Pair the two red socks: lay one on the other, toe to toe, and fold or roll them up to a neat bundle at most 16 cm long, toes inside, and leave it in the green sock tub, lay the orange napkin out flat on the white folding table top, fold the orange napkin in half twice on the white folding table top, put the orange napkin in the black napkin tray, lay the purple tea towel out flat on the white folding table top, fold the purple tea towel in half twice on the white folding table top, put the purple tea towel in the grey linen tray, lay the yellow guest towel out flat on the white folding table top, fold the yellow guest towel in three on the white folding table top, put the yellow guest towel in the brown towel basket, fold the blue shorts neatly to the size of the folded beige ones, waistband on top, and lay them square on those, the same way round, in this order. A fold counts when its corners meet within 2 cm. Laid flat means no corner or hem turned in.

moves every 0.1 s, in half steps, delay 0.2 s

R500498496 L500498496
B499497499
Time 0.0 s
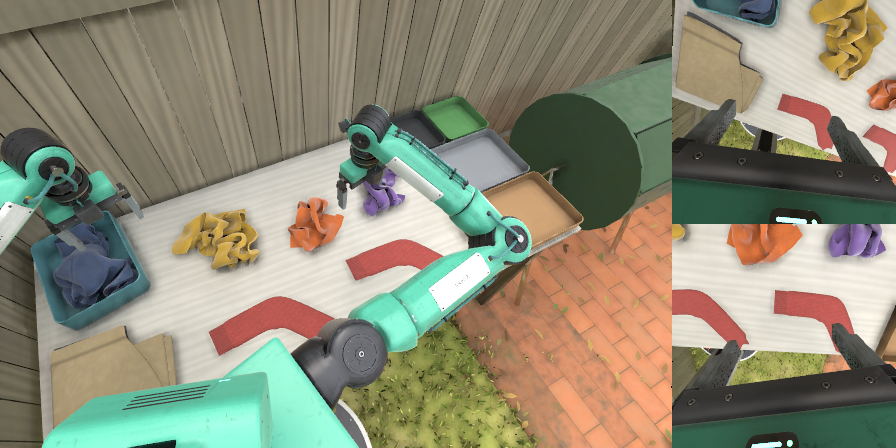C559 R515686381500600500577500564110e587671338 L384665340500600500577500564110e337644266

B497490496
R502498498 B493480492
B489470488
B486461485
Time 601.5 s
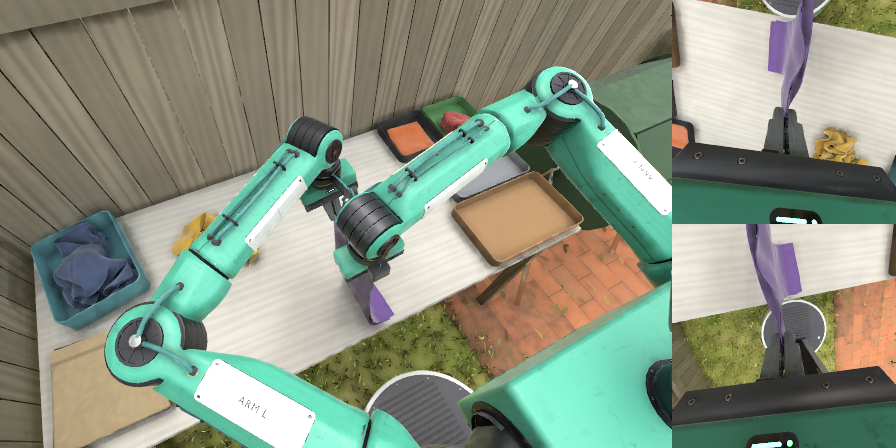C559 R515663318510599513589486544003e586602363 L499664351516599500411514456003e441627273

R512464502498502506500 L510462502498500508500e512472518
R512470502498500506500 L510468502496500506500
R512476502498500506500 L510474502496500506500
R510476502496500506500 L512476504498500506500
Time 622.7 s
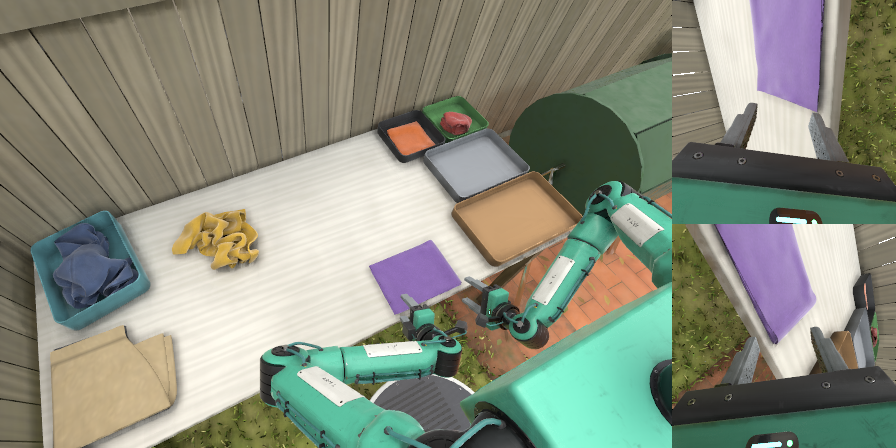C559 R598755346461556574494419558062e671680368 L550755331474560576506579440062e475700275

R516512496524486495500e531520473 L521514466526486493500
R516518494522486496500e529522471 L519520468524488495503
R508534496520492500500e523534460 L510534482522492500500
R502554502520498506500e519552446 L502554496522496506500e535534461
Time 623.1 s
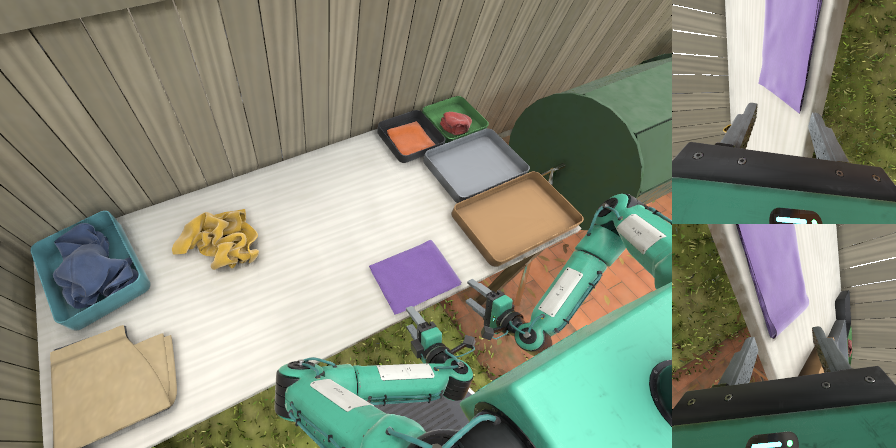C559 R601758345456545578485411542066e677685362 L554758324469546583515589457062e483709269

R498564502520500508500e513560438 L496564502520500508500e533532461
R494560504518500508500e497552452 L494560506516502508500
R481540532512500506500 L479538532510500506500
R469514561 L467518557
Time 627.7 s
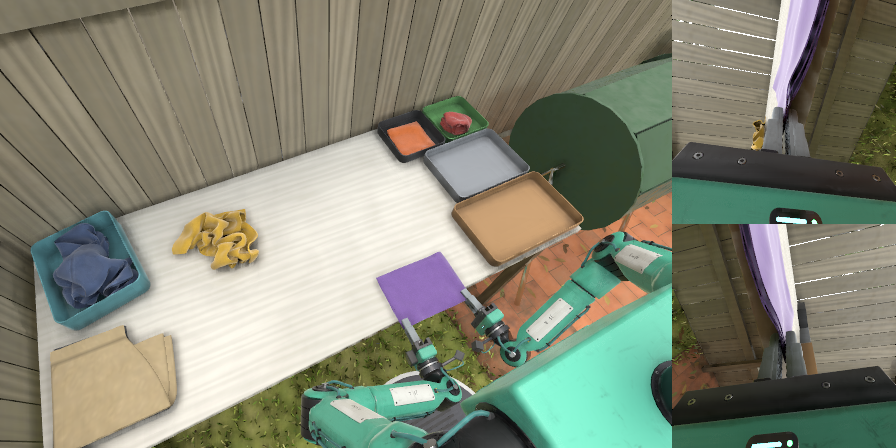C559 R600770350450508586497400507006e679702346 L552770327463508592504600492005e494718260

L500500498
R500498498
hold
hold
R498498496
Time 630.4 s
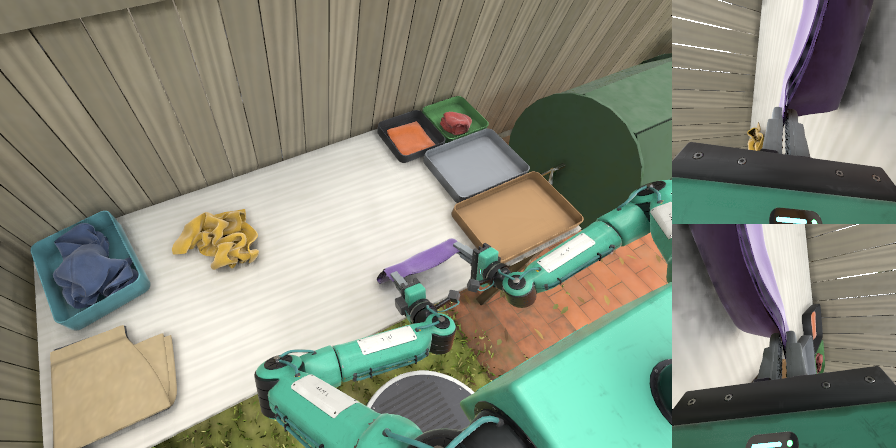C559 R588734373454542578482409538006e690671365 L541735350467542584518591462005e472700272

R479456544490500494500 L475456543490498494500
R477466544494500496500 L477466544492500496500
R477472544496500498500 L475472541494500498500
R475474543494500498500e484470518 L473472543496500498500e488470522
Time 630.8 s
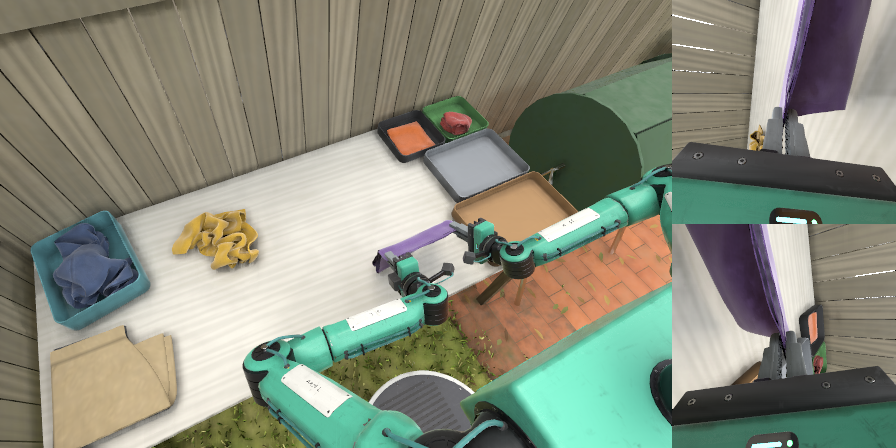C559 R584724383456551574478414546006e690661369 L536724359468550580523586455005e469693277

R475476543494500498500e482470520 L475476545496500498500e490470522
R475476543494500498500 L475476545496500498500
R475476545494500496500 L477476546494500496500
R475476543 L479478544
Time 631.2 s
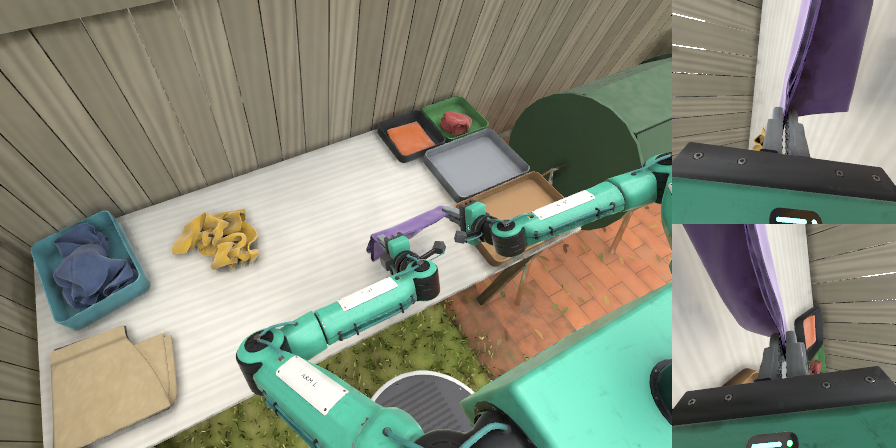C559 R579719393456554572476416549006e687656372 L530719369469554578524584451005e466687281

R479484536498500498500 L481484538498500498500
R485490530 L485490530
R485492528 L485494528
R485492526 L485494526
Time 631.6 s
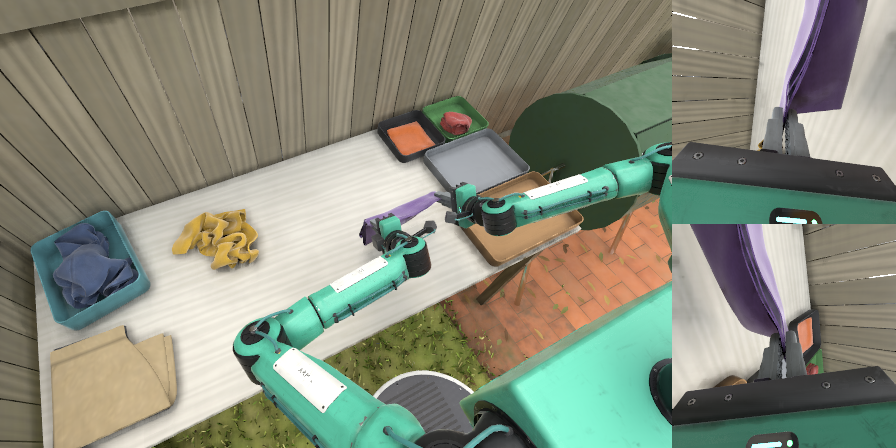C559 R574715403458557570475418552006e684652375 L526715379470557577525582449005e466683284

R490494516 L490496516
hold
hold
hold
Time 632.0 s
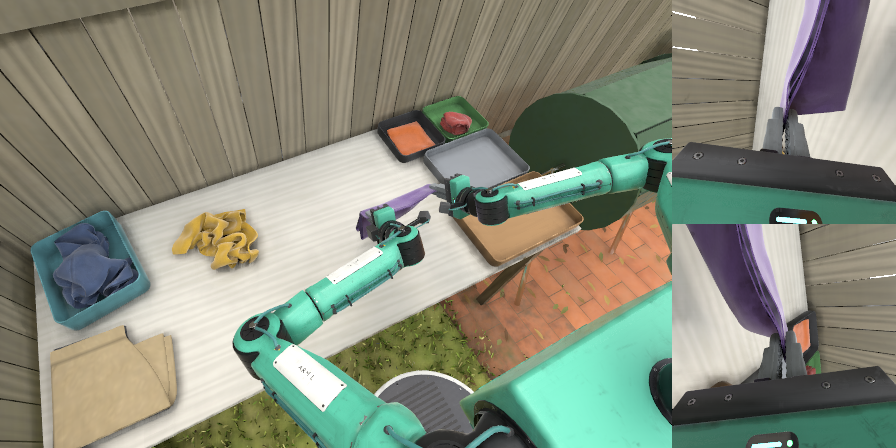C559 R571714409458557570475418552006e682651376 L523714385470557577526582449005e466682286

hold
hold
hold
B501496500
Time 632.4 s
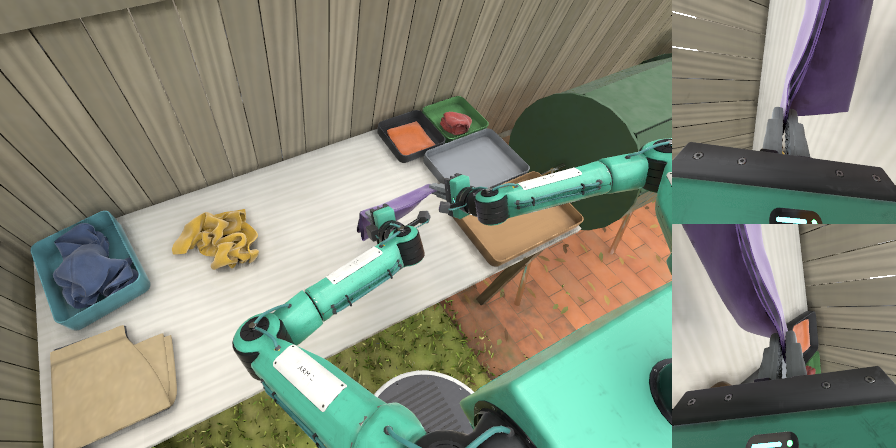C559 R571714408458557570475418552006e682651376 L523714385470557577526582449005e466682286

B503488500
B505479500
L506498502 B507471500
B510463500
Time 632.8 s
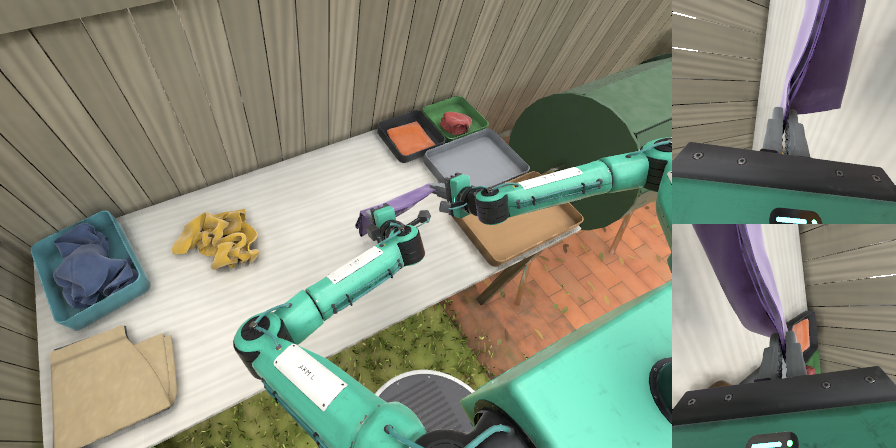C559 R572713409458557570474418551006e683651378 L524714385471557577526582449005e467682287

B512456500
B513450501
B514444501
B515440500
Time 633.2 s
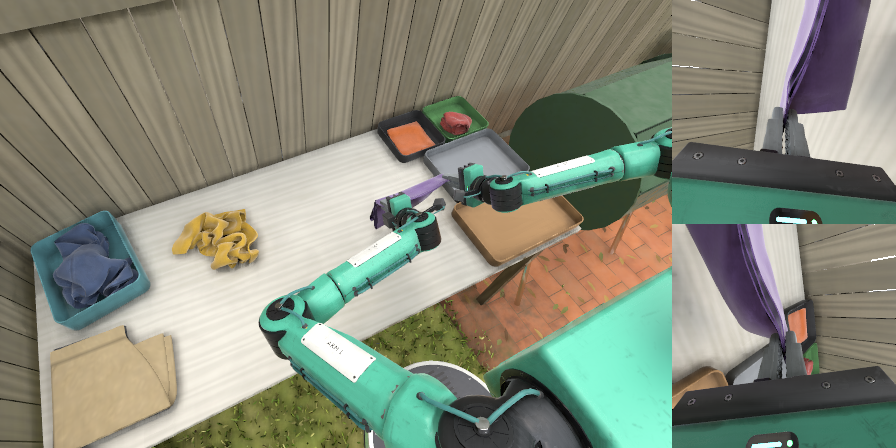C559 R584714420458557570475418552006e695651388 L536714396471557577526582449005e479682297

B517435500
B517433500
B518431500
B518431501
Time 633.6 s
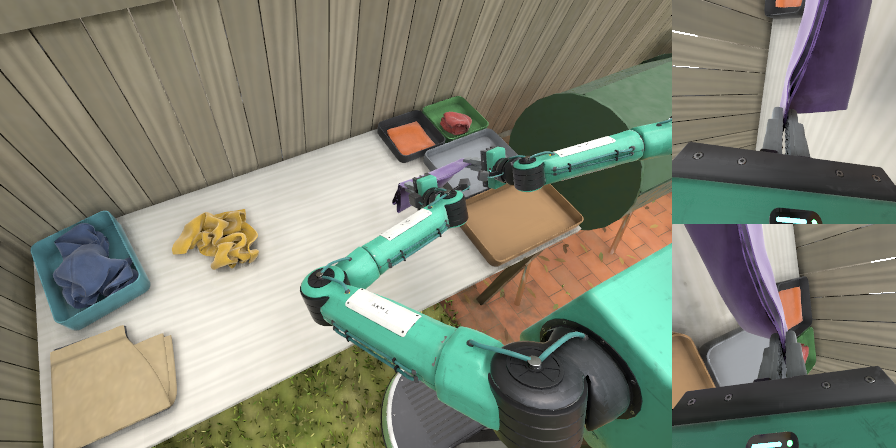C559 R604714437458557570475418551006e715651405 L556714413470557577526582449005e499682314

B518431501
B517432500
B516436500
B515440500
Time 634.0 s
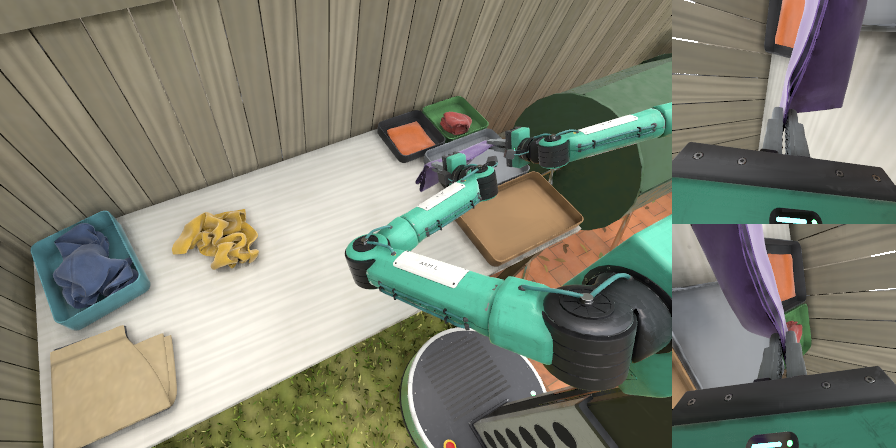C559 R627714457457557570474418551006e738651425 L579714433470557576526582449005e522682334

B514445500
B513451500
B511457500
B509465500
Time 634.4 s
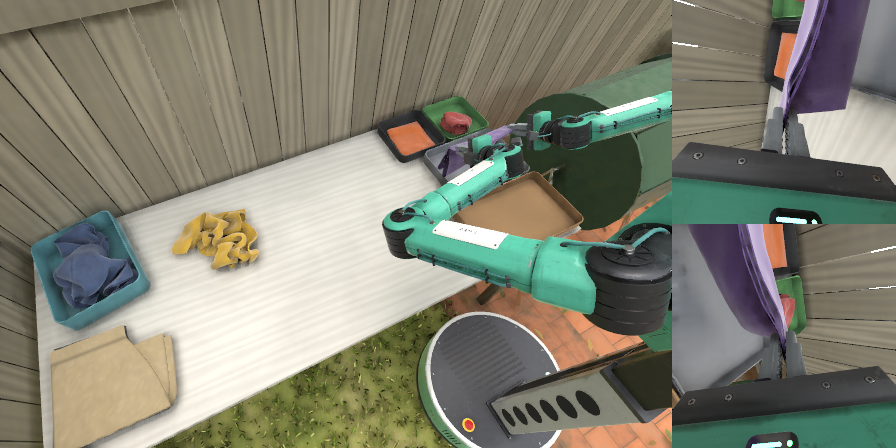C559 R648714475457557570475418552006e758651442 L600714450470557576526582449005e542682351

B507472500
B505481500
B503489500
hold
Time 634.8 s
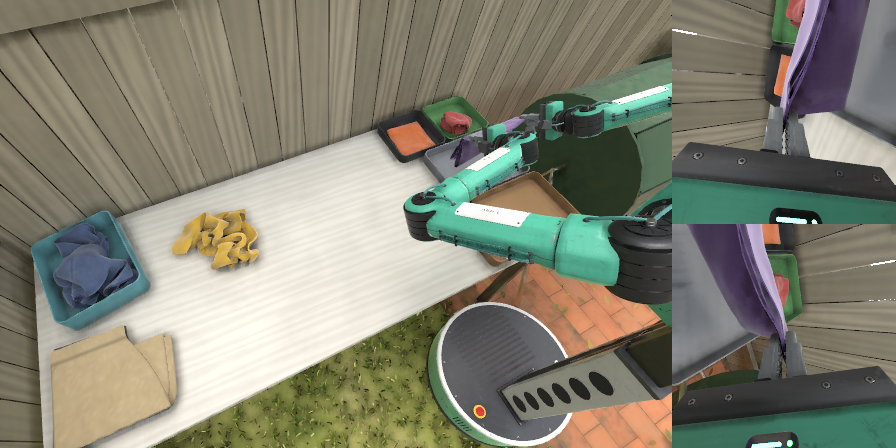C559 R660714485457557570475418552006e770651453 L612714461470557576526582449005e555682362

hold
hold
hold
hold
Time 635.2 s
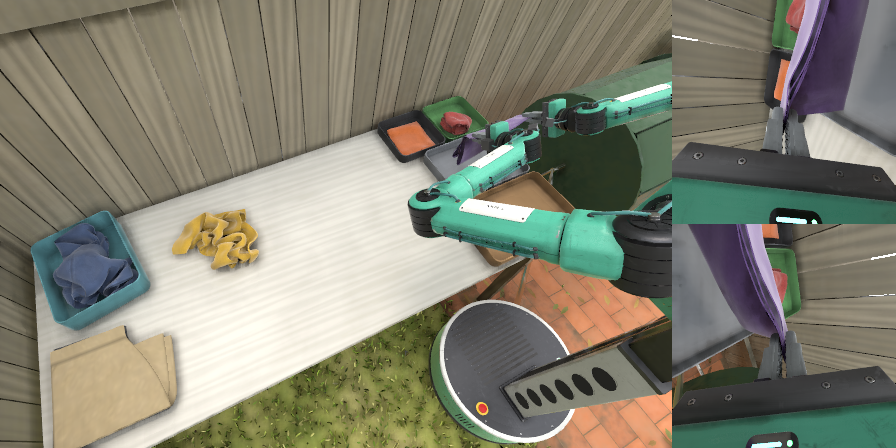C559 R662714487457557570474418551006e773651455 L614714463470557577526582449005e557682363

hold
hold
hold
hold
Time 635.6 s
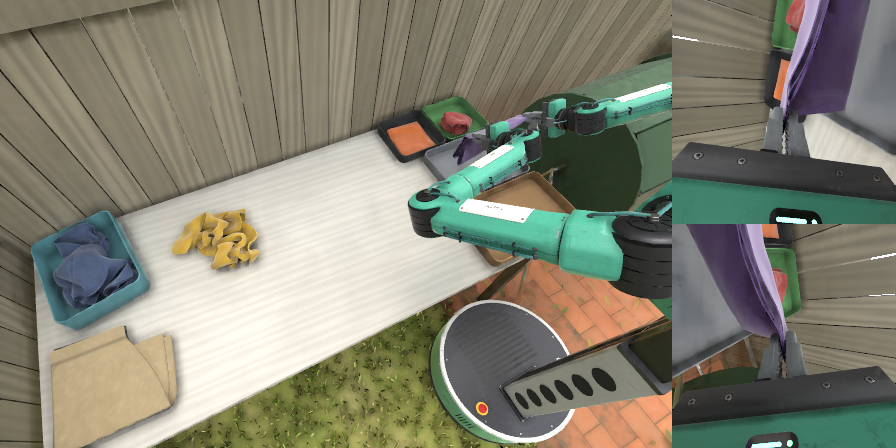C559 R662714487457557570475418552006e773651455 L614714463470557576526582449005e557682364

R492510510 L492512512
R485524524 L483526528
R483532532 L481532534
R483532532 L481530534
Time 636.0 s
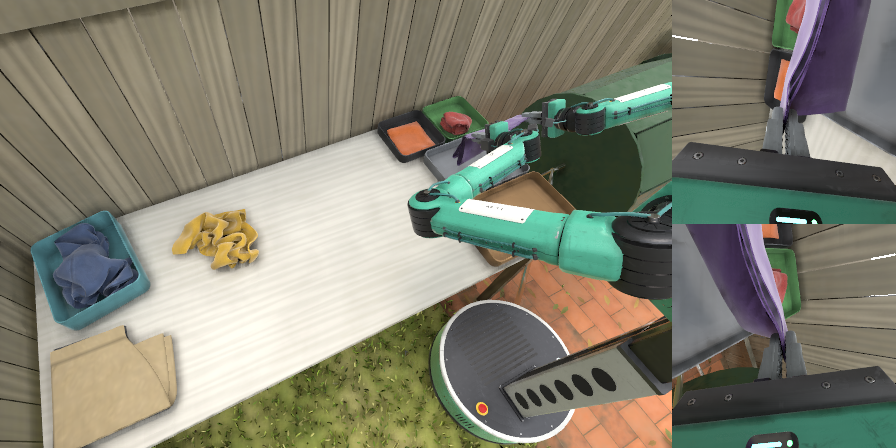C559 R661715488457557570475418551006e772652455 L613715464470557576526582449005e557682364

R483528528 L483526530
R485528526 L485526526
R485528526 L485526524
R485526528 L485524524
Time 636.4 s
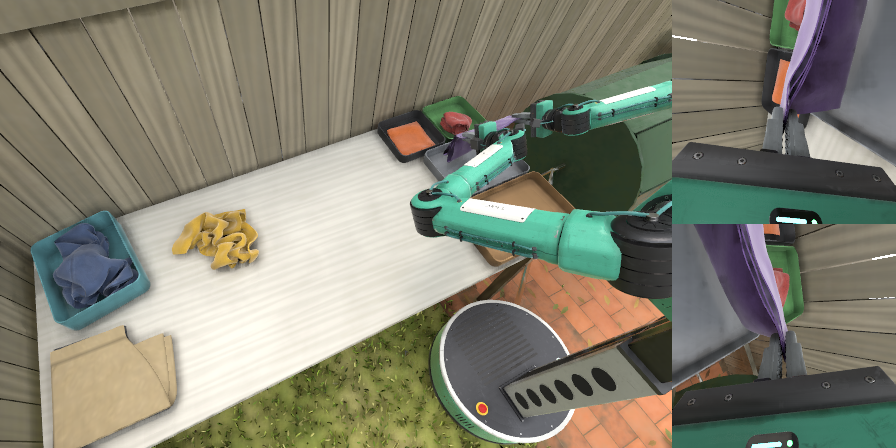C559 R658722495458557570475418552006e767655456 L610722472470557576526582449005e559683365

R485520526e472504507 L485520524
R488512522 L488514522498502500500
R490506520498502498500 L490510520
R488506520 L490508520498500498500
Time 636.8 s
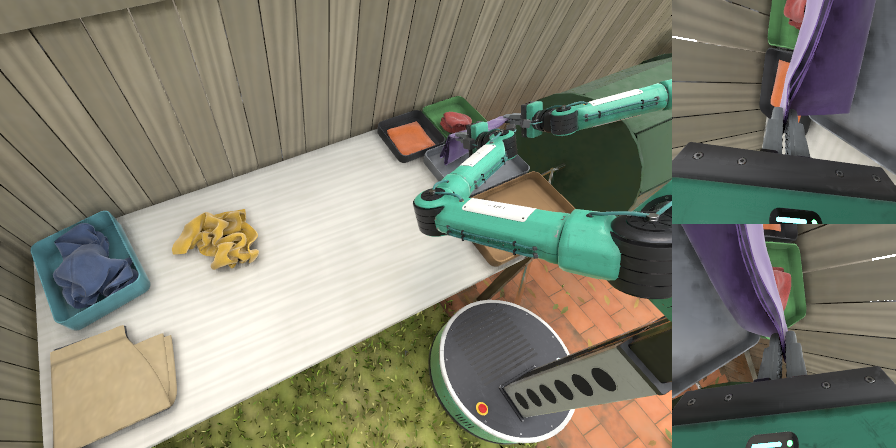C559 R655728501457557570475418551006e763658457 L607728477470557576526582449005e561684366

R488506520 L488508520
R492506520 L488506520e508490516
R494504518498500500500 L490504516498500500500
R494502512 L494500512
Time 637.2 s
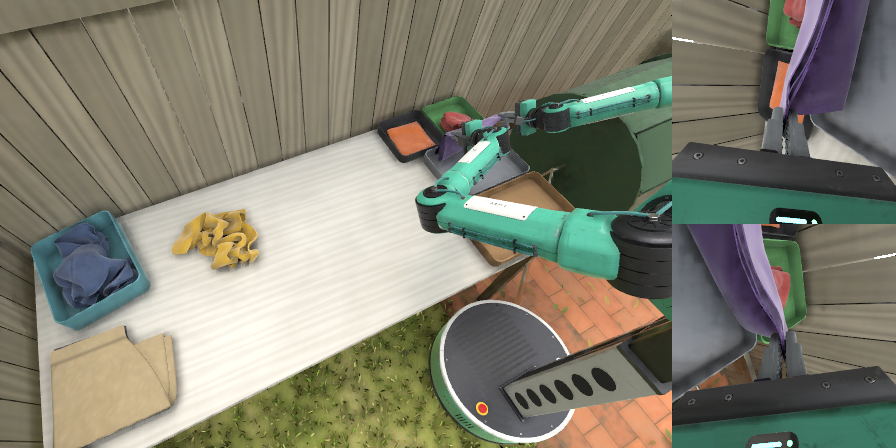C559 R652730506458558570474419552006e759658458 L604730482471558576526581448005e563684368

R494502510498500498500 L496502510498500498500
R496504508498500498500 L494502510498500498500
R498506502 L496504504
R500508492 L500506494
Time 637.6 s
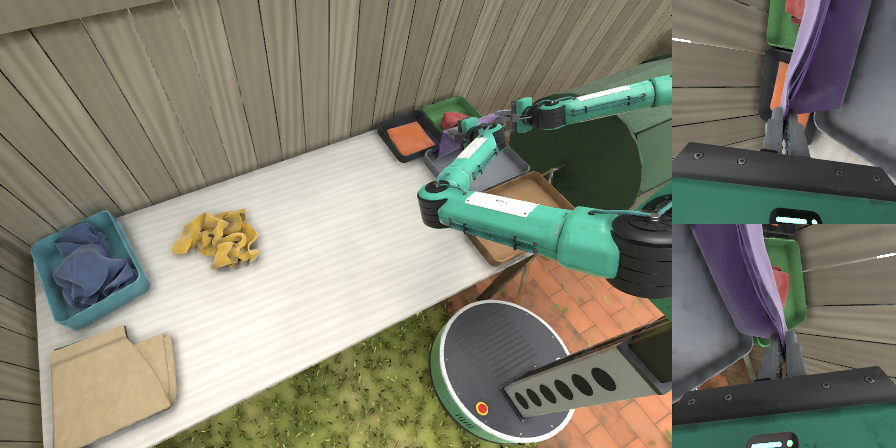C559 R651731510459559569474420553006e756658458 L603731486471559575527580447005e564682371

R508510478 L508510478
R517512464 L517514464
R523516454 L521518452
R525522451 L523520448
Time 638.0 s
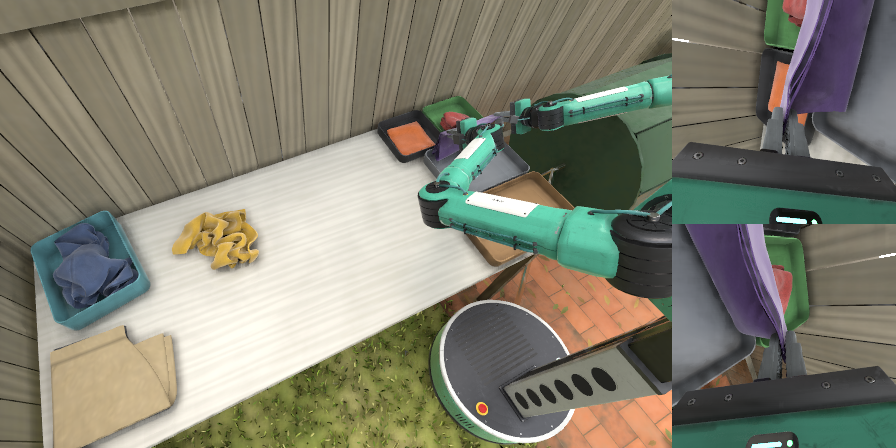C559 R651733509459560569474420554006e757659458 L603733485471560575527580446005e564683370

R521524454496500498500e512510494 L521524456496500498500
R517526460494500496500e506504498 L517528462494500498500
R515526464494500496500e504506496 L515528464494500498500
R515528464492500496500e504508494 L515526462494500496500
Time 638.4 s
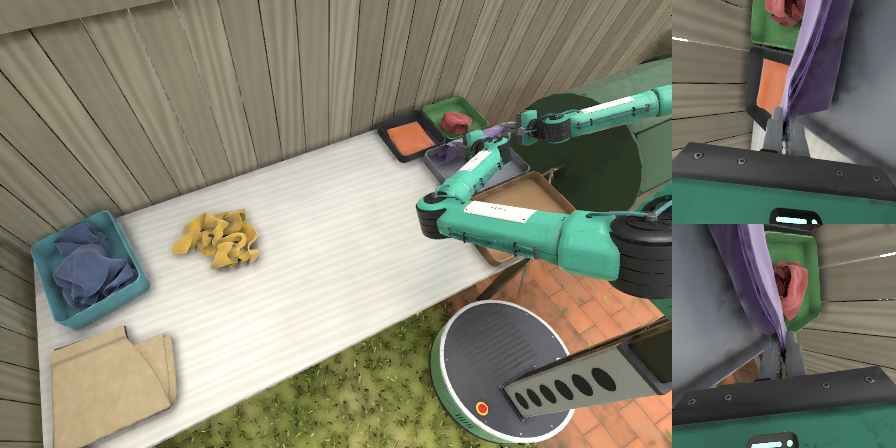C559 R656738499459561568473421555006e761662456 L608738476472561574527579445005e563687365

R517534462488500496500e502508496 L517530462488500494500
R519542460486500494500e498508498 L519540460484500492500
R519544460484500492500 L519544462484500492500
R517542462482500490500 L519542462484500492500
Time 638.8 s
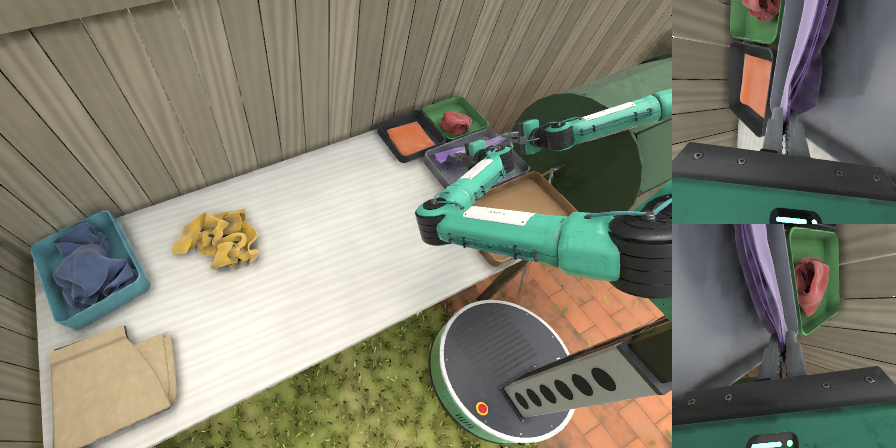C559 R659745492461566564471425559006e763664455 L611744468474566570529575441005e564690362

R515542466482500492500 L517542466482500492500
R513538470484500492500 L515540470484500492500
R513538472484500492500 L513538474484500494500e506504502
R511536472486500494500 L513536474486500494500e506504504
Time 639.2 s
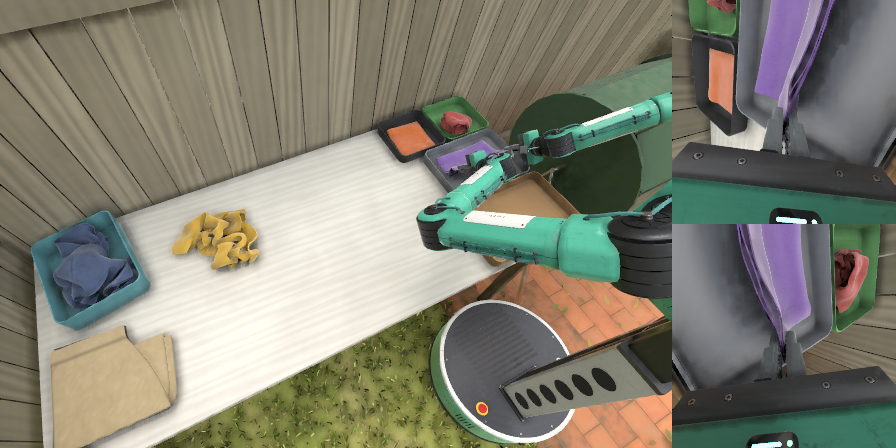C559 R663754484465575556467434568006e762665454 L615754461478575562534566432005e565693361

R509528476488500494500 L509530476488500494500
R508520482492500496500 L506522480492500496500
R506516484494500496500 L504516484494500496500
R506516484494500496500 L506514486494500496500
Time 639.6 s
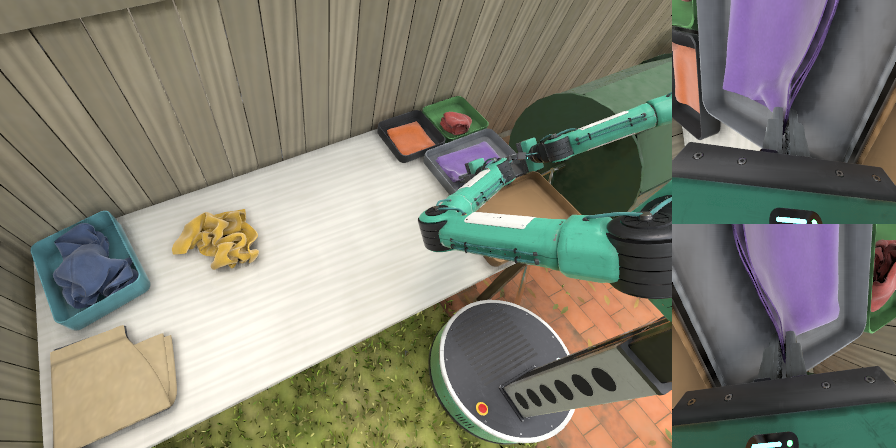C559 R665762479469582548464443574006e761667454 L617762456481582554536557426005e566694360

R502508490 L504508490
L502502496498500500500
hold
L498498498
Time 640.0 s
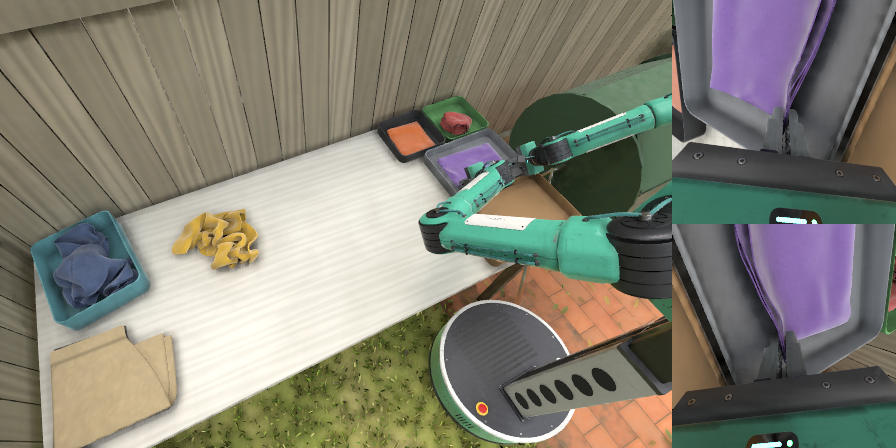C559 R666765477471584545463446576006e760667454 L619765454483585551538553424005e566695360

hold
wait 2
R500502496 L500500498502500500500
R500504496502498502514 L500500496504500502515
R500502498502500502504 L500498498502500502505
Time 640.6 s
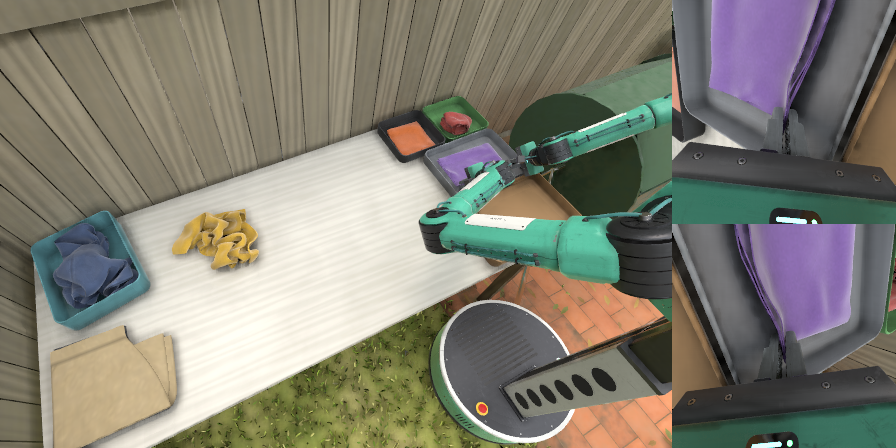C559 R666765477471584545463446576006e760667454 L618765454483585550538553424005e566695360

R500498502500500500505 L498494502500500500507
R496492504 L496492504
R498492500500500500503 L496494500
R502492492498500500500e498490504 L502494492
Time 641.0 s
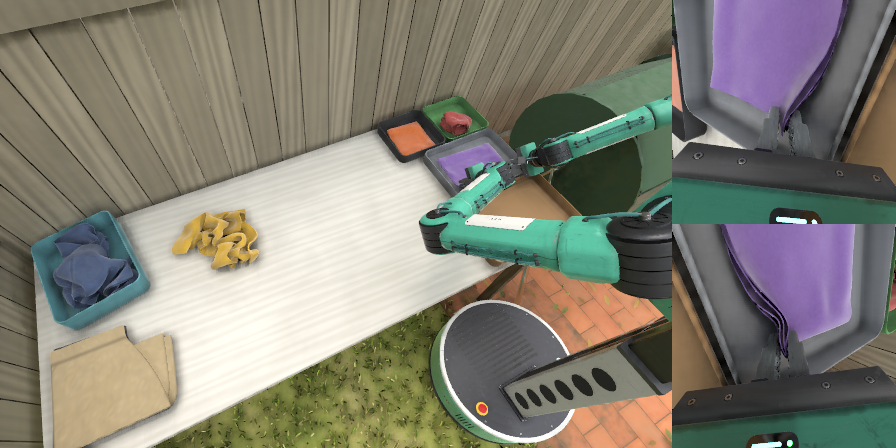C559 R667766477470584546463445575015e760668454 L618765454482584552537554425017e567695360

R508494484496500498500 L508492484496500498500
R510492478492500496500 L511492476492500496500
R511488474488500494500 L511488476490500494503
R508476480484500492500 L510478480484500492500
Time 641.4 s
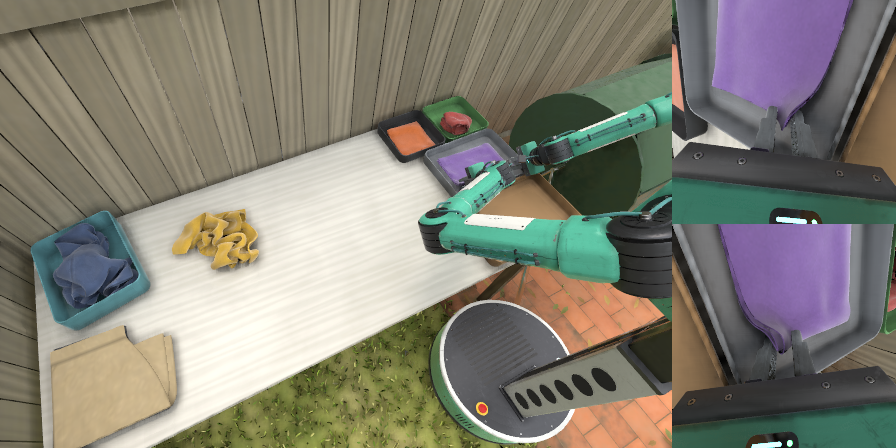C559 R667764476470585545463447576018e761666454 L619764453483585550538553424017e566695359

R504464488480500490508 L506464486480500490506
R502446496474500487500 L500446496474500487500
R500430502470500485512 L494430504470500485505
R498432506472500485500e482436522 L496432508470500485500
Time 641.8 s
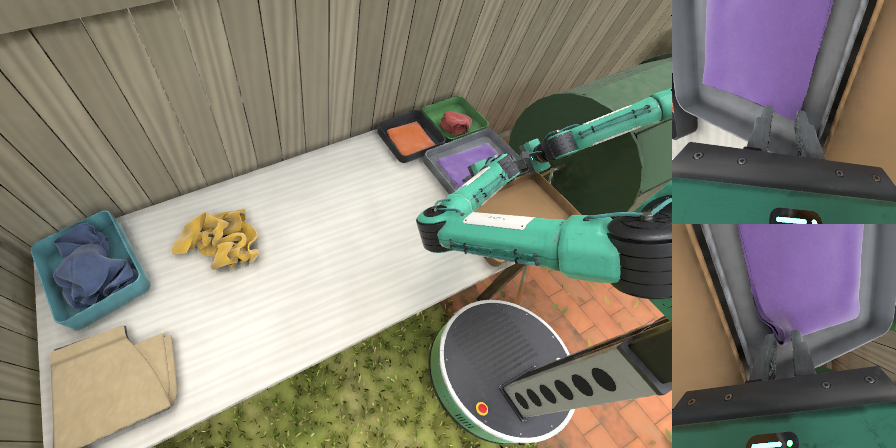C559 R669760473475591535460458581019e761661456 L621760449488590541540542419026e564693360

R496440508476500487505 L496440508474500487505
R494444508478500490500 L494446508478500490500e499466532
R494440508478500490508 L494440508480500490508
R494428508476500487500 L496426508478500490500
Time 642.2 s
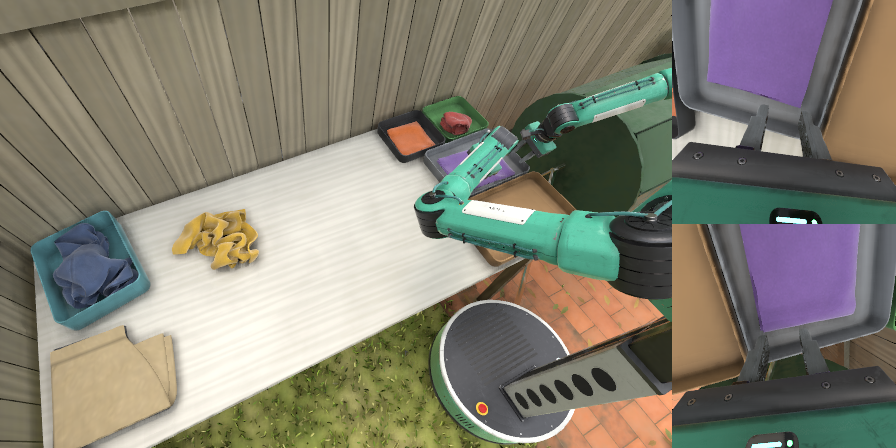C559 R669747474485597516457479588036e758648460 L620747451498598521544520412036e562685367

R494424508476500487500 L498418506476500489500
R494446506484500494500 L498442504484500494500
R498480500
hold
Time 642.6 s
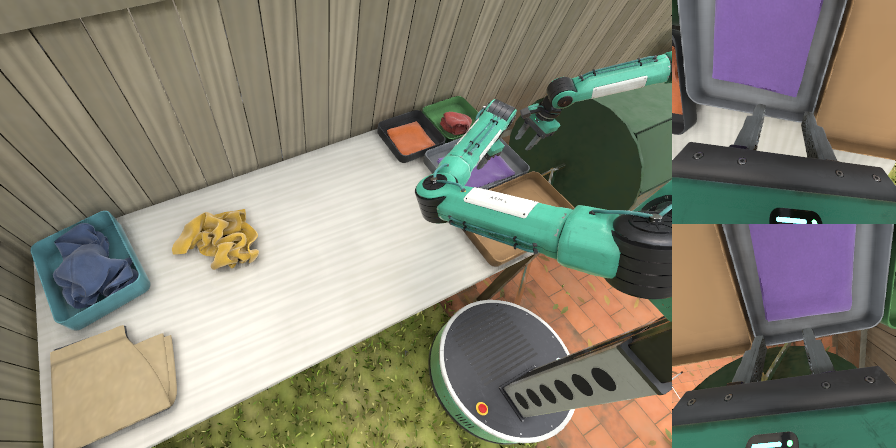C559 R667732476493600499456497590044e756641462 L619731453505600505545503410044e562677373

hold
hold
B500503500
B500508500
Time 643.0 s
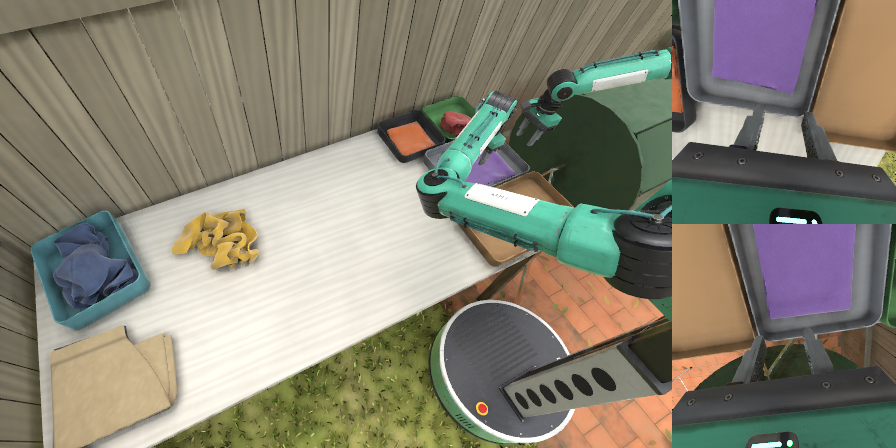C559 R667730476493600497456500590044e756640462 L619729453506600503544500410044e563676374

B500514500
B500520500
B499526500
B499531500
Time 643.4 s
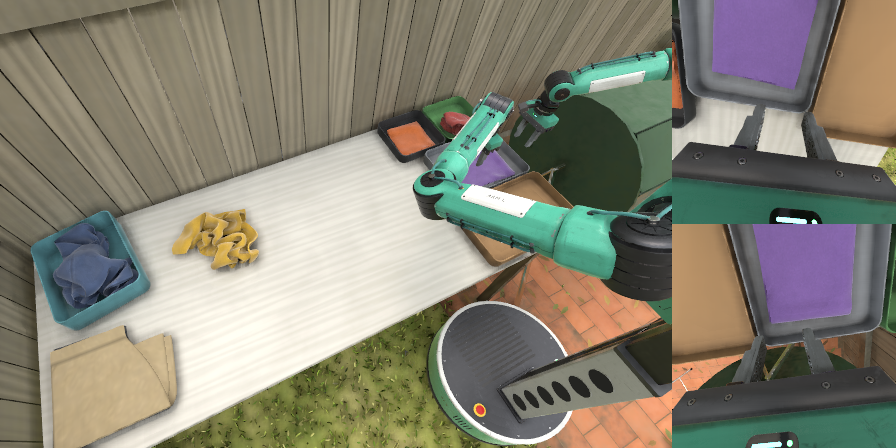C559 R664730475493600497456500590044e753640461 L615729451506600503544500410044e560676373

B499537500
B499542500
B499547500
B499550500
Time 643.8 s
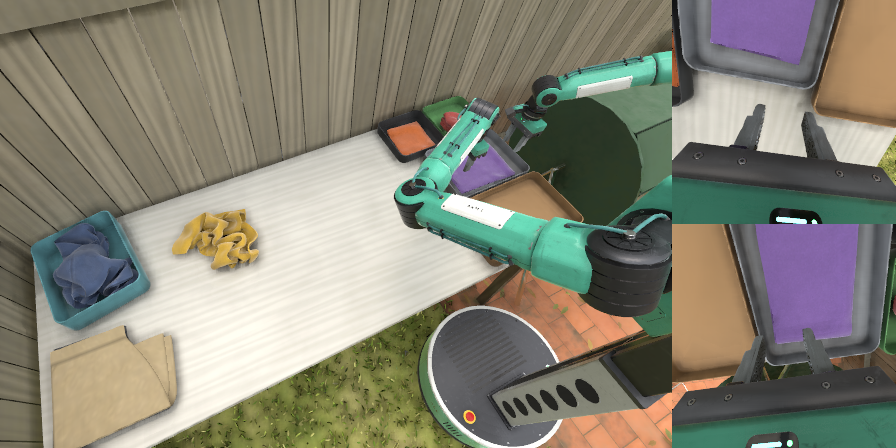C559 R651730468493600497456500590044e741640455 L603729445506600503544500410044e548676367

B499555500
B499559500
B499564500
B499566500
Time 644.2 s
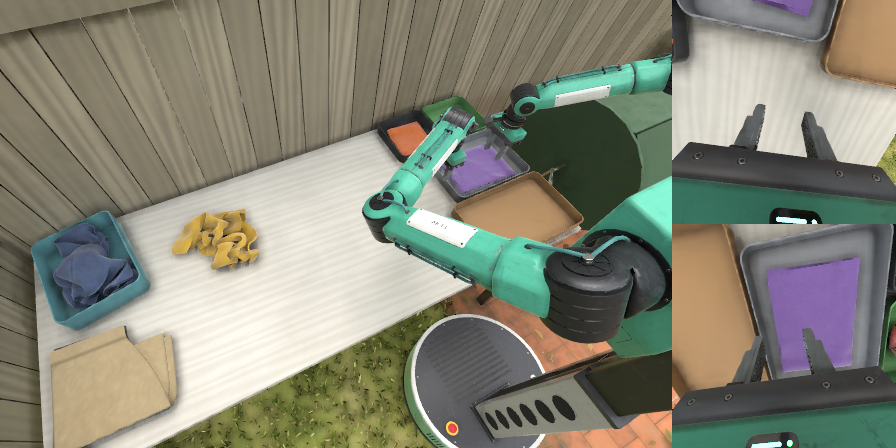C559 R631730458493600497456500590044e722640445 L583729434506600503544500410044e530676357

B499568500
B498570500
B498573500
B499575500
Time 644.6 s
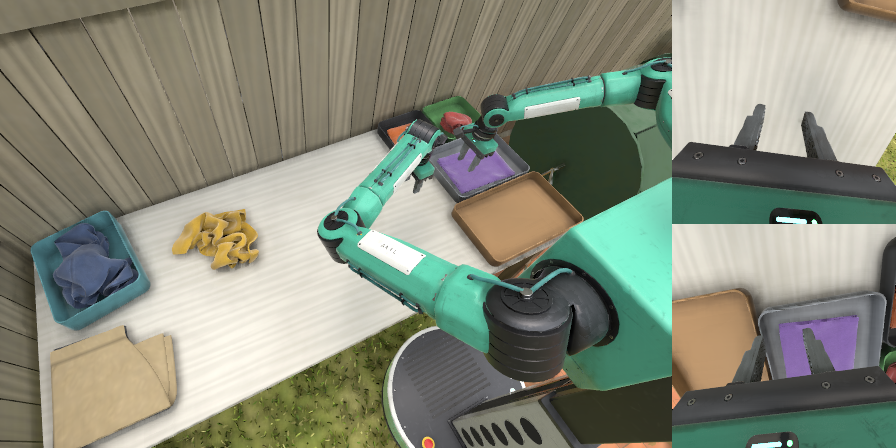C559 R605730445493600497456500590044e697640432 L557729421506600503544500410044e505676344

B499574500
R498498498 B498574500
B498575500
B499575500
